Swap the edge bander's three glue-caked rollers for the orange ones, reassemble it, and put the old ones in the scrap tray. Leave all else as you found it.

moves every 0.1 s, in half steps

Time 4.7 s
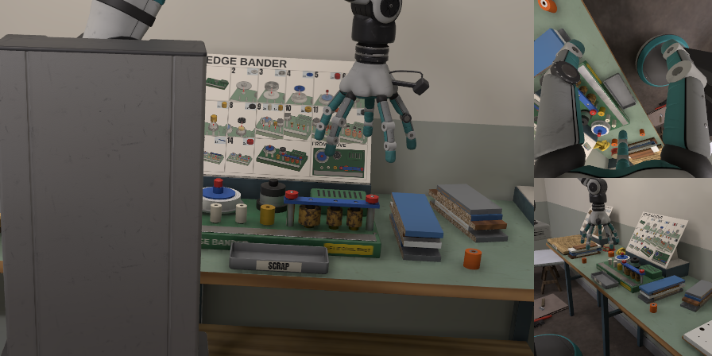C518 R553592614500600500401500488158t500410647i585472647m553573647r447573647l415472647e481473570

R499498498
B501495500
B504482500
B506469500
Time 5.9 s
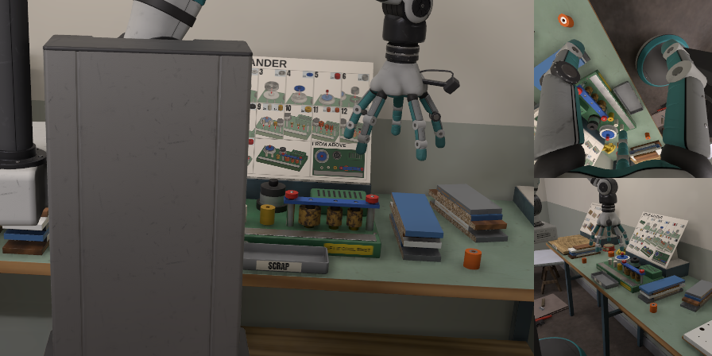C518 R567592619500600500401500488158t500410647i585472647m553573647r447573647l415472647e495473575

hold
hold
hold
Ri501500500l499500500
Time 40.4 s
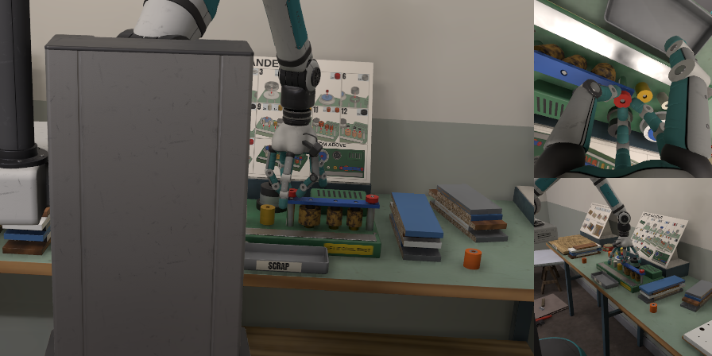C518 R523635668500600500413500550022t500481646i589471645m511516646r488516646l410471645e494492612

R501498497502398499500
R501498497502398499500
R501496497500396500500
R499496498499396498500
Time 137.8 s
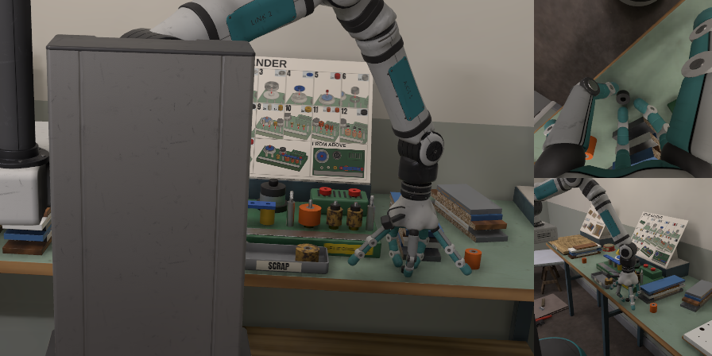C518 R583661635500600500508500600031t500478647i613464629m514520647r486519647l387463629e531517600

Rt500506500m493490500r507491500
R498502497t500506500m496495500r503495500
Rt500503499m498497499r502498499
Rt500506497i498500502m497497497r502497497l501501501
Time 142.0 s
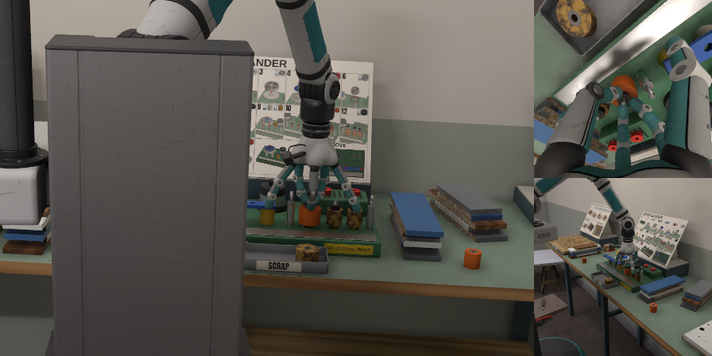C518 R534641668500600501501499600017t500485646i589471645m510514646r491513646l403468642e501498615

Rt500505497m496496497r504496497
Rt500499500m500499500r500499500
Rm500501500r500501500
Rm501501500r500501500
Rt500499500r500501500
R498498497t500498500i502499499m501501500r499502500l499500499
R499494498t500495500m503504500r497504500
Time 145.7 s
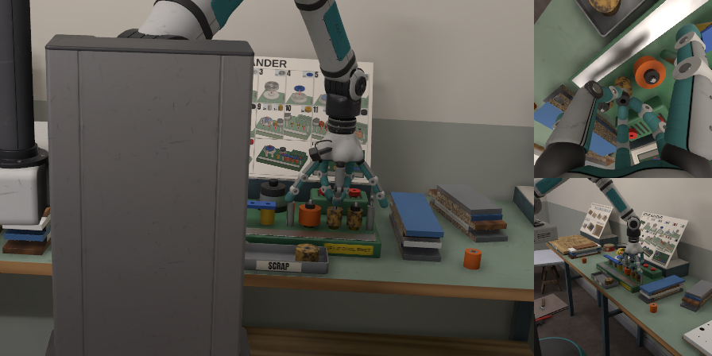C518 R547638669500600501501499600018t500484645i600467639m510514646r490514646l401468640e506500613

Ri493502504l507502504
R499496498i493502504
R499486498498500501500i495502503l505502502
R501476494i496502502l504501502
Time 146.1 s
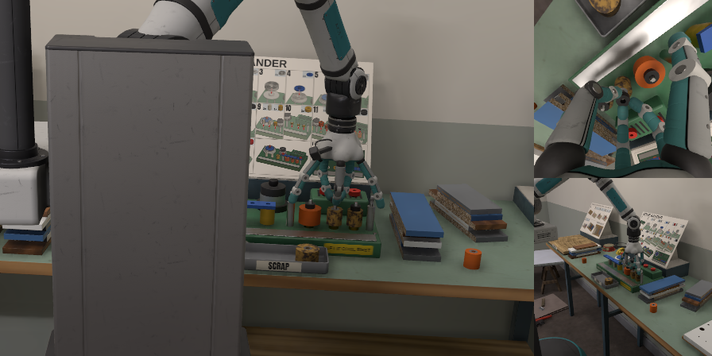C518 R547638669500600500501500600018t500484645i593469643m510514646r490514646l407470643e506500613

R510478482500498500500
R520486465
R537508443500496500500i498500501r505494497
R551528424500494500500
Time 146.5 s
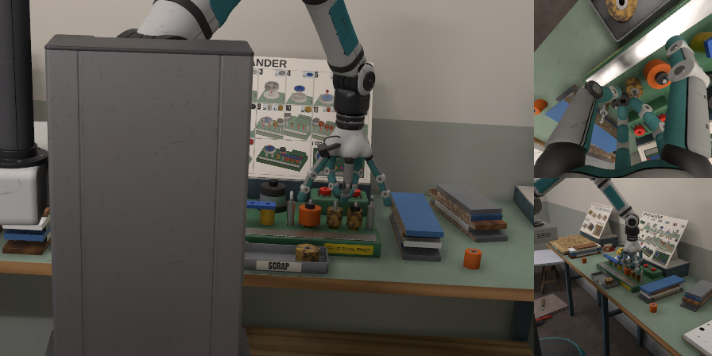C518 R552635661500600500499500600018t500484645i590471645m510514646r490514646l410471645e508498608

R558544410500494500500
R561550407499492498500
R556556411499492498500
R549558422500494500500
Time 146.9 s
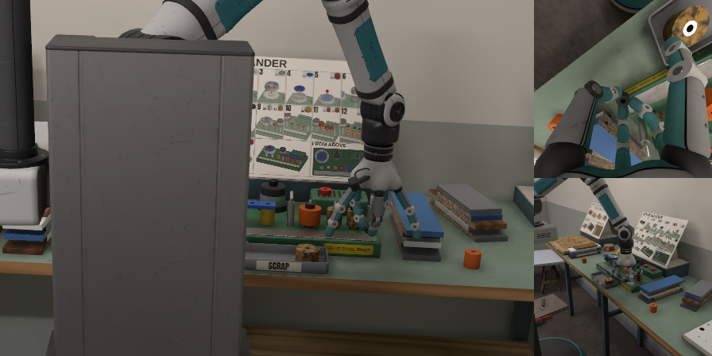C518 R565647642499600500493500600017t500484645i589471645m510514646r490514646l411471645e519502603

R535560441500496500500
R523558461499496498500
R510544482
R501526494
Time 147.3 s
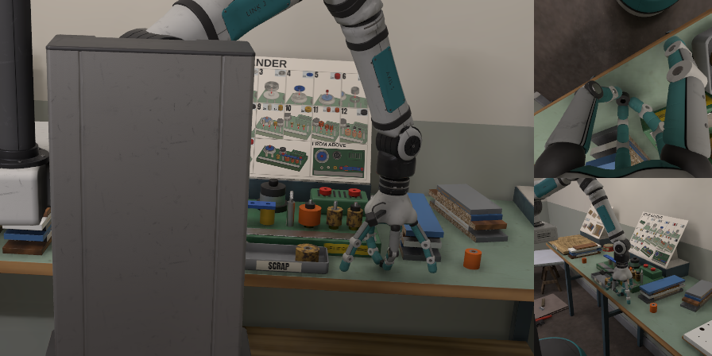C518 R571659633499600499490500600017t500484645i589471645m510514646r490514646l411471645e527511601

R497512499m495495497r505494496
R497504499
R497502499
hold
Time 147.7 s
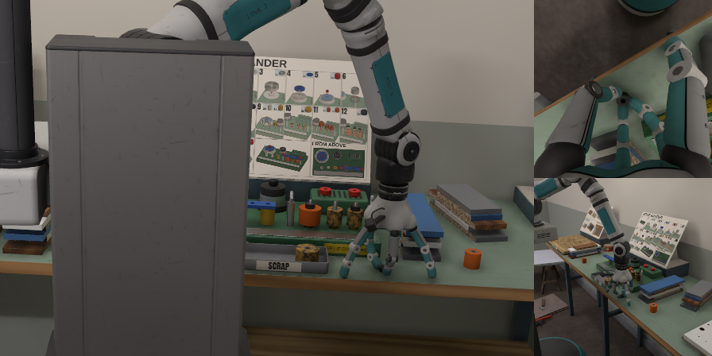C518 R571661633500600499490501600017t500484645i589471645m510514646r490513646l411471645e527512602

hold
Rt500505497m496496497r504496497
Rt500502499m499499499r501499499
Rt500499500m500501500r500501500
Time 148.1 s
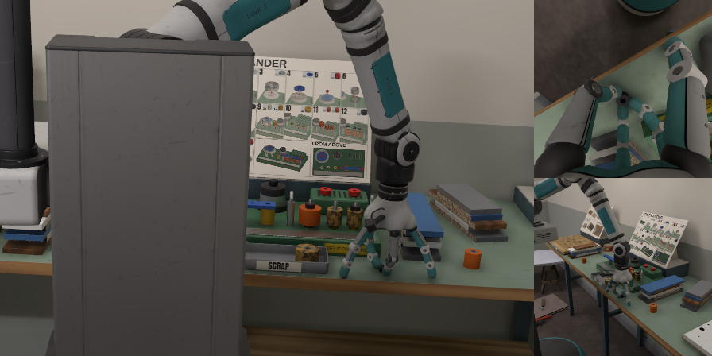C518 R571661633500600499490501600019t500482646i589471645m511514646r490514646l411471645e527512602

Rm501501500
R499498498t500499500r499501500
R499496498502498499500t500499500m501501500r499501500
R499494498t500497500m502503500r498503500
R499488498500500500500t500493500i508498496m504506500r496506500l492498496
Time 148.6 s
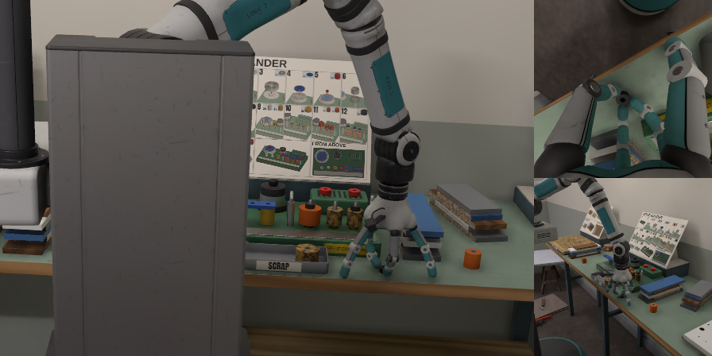C518 R571661633500600500489500599024t500480646i589471645m512516646r488516646l410471645e527512601

R497480499t500489501i513496492m506509501r494509501l487496492
R497468499500502500500t500490501i517495489m506508501r494509501l487496492
R493450504i515495489m504506501l487496491
R488432515500504500500t500497500i512496491l489496492
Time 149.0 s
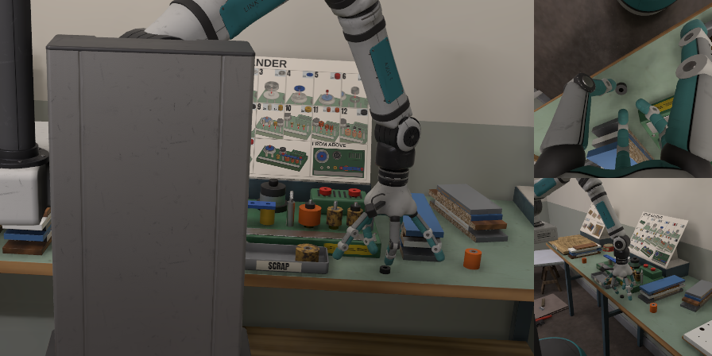C518 R571652634500600500491500600045t500469647i606465634m518524647r482525647l395466636e525507600

R476428533500504500500l491497492
R465434549500504500500i505499496
R453442567500506500500l498499498
R444450579500506500500i501500499l496499496
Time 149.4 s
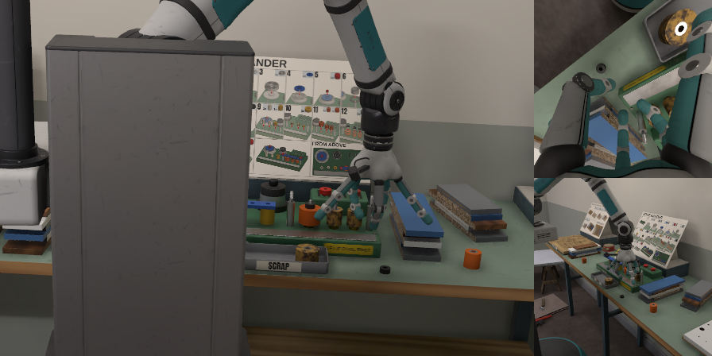C518 R562638647501600500495500600047t500469647i612464630m518525647r482525647l391464632e515498602

R442458583500504500500l496499496
R443466581501504502500
R449482572501506502500
R457504559l498499498
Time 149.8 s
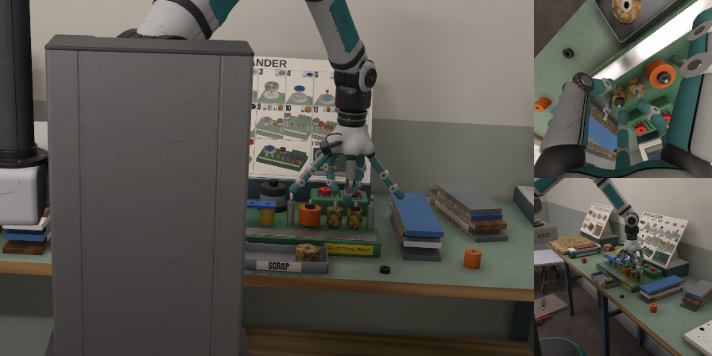C518 R550633664500600500499500600047t500469647i612464629m518525647r482526647l391464632e507496608

R470530539501504502500
R483548521
R494544509l496499496
R498532501
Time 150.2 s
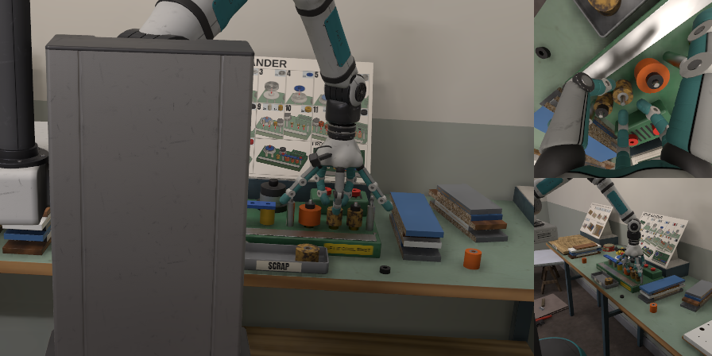C518 R547642668500600499500501600047t500469647i612464629m518525647r482526647l390464632e507503614

R499518498
R498508497
Rl497499497
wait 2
R501498497t500503500m498497500r502497500
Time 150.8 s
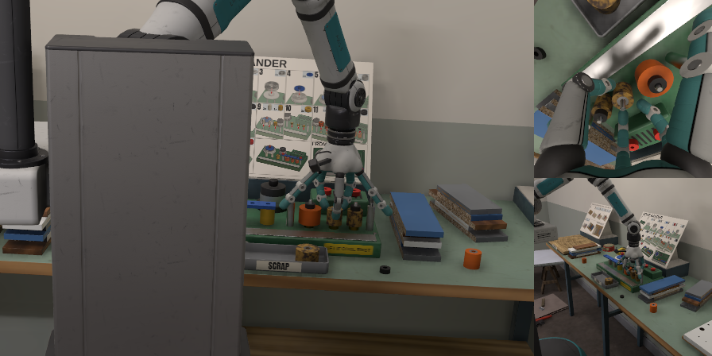C518 R547644669500600500500500600047t500469647i612464629m518525647r482526647l390464632e508504615

Rt500507500m496494500r504494500
Rt500510500m494492500r506492500
Rt500505500m497496500r503496500
R499496498t500505500m497496500r503495500
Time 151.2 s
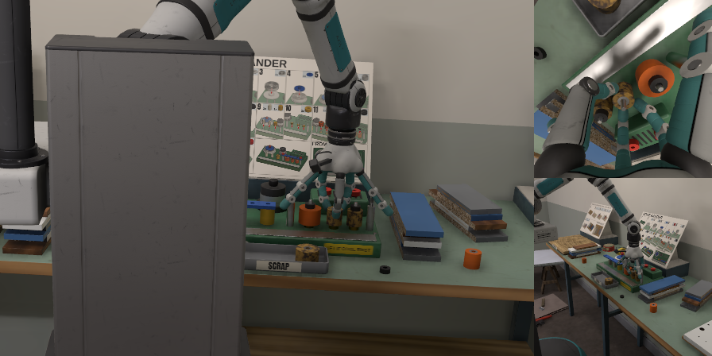C518 R547645668500600500500500600032t500476647i612464629m514520647r486519647l390464631e508504615

R499492498t500503498m498497498r501498498l498499498
R499480498t500509495i495501504m495493495r504493496l501500501
R498466497t500514492i494502505m492489493r507490493l504501503
R498448497i494502505l506502505
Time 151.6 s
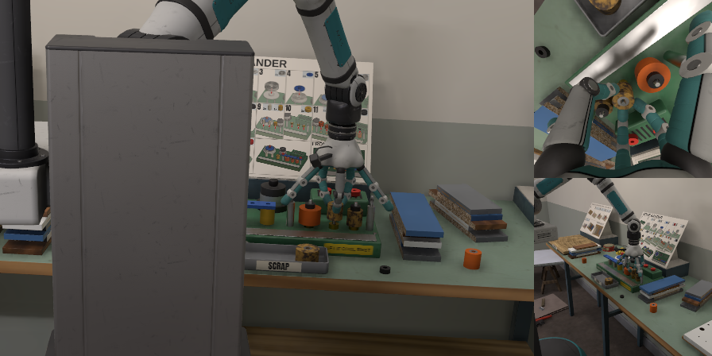C518 R547641668500600500500500600029t500478646i609465632m513519646r487518646l391464633e507502614

R499436498t500509496i494502505m495492497r505494497l507502505
R499444498i494502505m495492496l506502505
R499460498i494502504l506502504
R499478498i494502504l506502504
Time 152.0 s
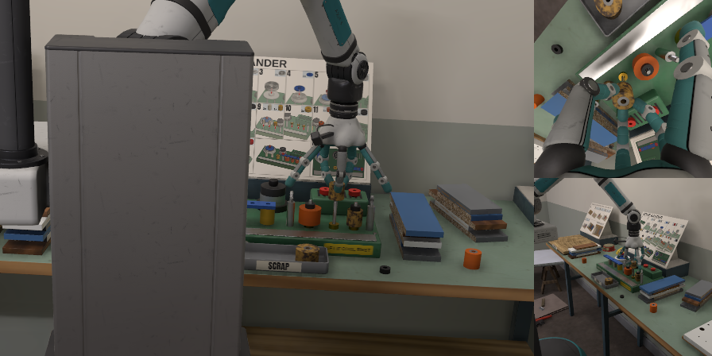C518 R547630668500600500500500600029t500478646i603467637m513519646r487518646l397466638e504495610

Ri493502504
Ri493502504l505502503
Ri493502504l505502503
R497496495i494502503
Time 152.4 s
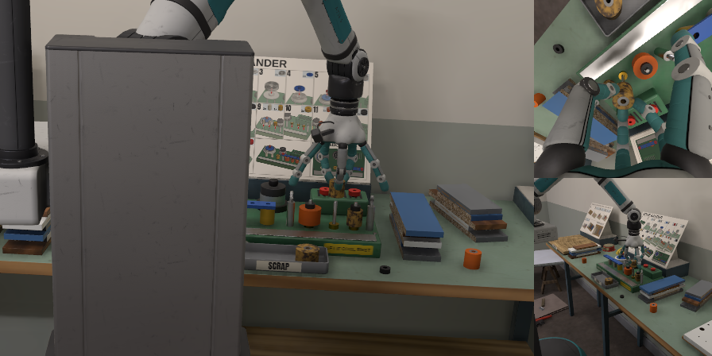C518 R547629669500600500500500600029t500478646i595469642m513518646r487518646l404469642e504495609

R487490487499502498500i494502503l504501502
R474488474
R451502451
R431518428l502501501
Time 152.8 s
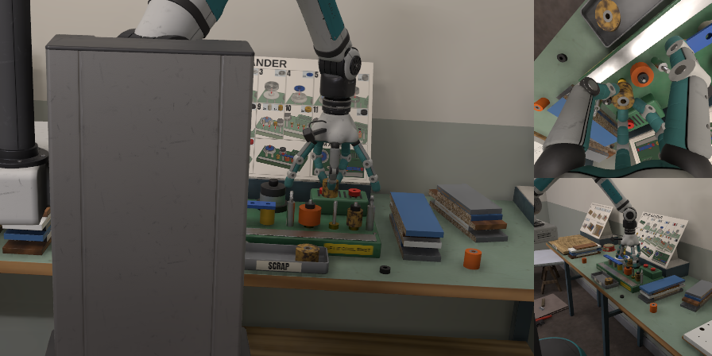C518 R542628663500600499501501600029t500478646i589471645m513518646r487518646l408470644e501491606

R420532414
R416540412
R419546417
R429548425m496492496r505495497l502500500
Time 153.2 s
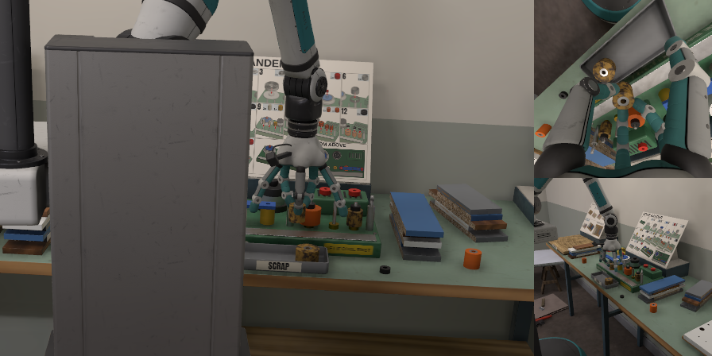C518 R524637644501600500501500600029t500478646i589471645m513518646r487518646l409471645e496485603

R451542446t500510495r506494497
R473534470r505495497l501500500
R490522488m495492496
R497510495
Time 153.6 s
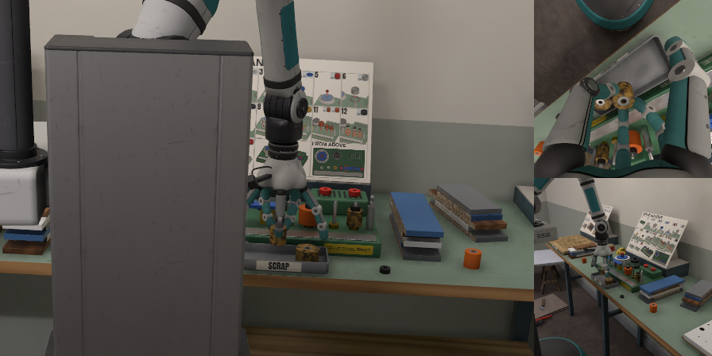C518 R516645636501600500501500600029t500478646i589471645m514518646r488518646l411471645e496487605

R499502498
hold
hold
R501516497
